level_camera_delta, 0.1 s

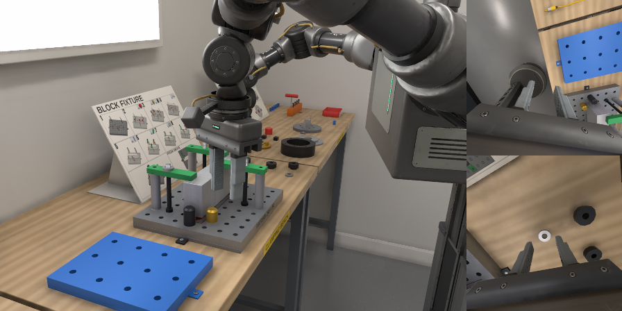R 34 468 1365, 0 100 1, 56 0 83, 45. L -4 272 652, 0 100 0, -64 0 76, 39. Base. Camera 514, 1 32 95, 100 -3 0

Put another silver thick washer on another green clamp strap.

R500508500 L500500500 B500500500
